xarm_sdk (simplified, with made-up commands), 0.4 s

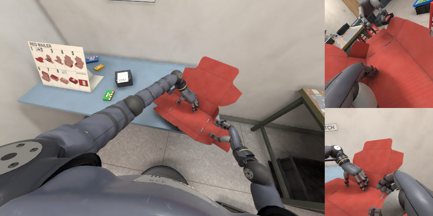R 404 -183 893, 43 64 -64, 90 -27 34, 45, tips 15 17 125, 21 77 126, 4 77 125, -13 78 122, -27 79 110. L 572 -38 815, -1 -4 -100, 34 94 -4, 96, tips 15 13 122, 21 -106 124, 4 -106 126, -12 -107 121, -28 -105 102. Base. Camera 117 18 1406, 56 14 -82, 24 -97 0
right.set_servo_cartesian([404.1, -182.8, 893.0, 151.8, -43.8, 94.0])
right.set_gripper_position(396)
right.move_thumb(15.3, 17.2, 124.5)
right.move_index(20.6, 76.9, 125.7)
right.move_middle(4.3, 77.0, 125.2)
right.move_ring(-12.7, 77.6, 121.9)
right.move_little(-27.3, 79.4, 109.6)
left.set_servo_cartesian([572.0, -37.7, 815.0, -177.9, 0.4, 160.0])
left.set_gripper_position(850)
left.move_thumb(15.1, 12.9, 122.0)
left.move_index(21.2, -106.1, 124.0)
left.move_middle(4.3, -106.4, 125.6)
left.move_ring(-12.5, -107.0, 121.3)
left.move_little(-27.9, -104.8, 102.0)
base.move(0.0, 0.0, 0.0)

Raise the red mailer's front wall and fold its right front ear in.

right.set_servo_cartesian([391.4, -148.9, 893.4, 148.4, -30.0, 99.6])
right.set_gripper_position(394)
right.move_thumb(15.4, 17.1, 124.5)
right.move_index(20.5, 76.8, 125.7)
right.move_middle(4.3, 76.4, 125.2)
right.move_ring(-12.7, 76.8, 121.8)
right.move_little(-27.3, 78.7, 109.4)
left.set_servo_cartesian([571.6, -36.9, 804.4, -178.2, -0.2, 160.2])
left.set_gripper_position(789)
left.move_thumb(14.2, 8.1, 123.0)
left.move_index(21.2, -105.9, 124.1)
left.move_middle(3.0, -103.4, 126.6)
left.move_ring(-12.5, -106.8, 121.3)
left.move_little(-27.9, -104.7, 101.9)
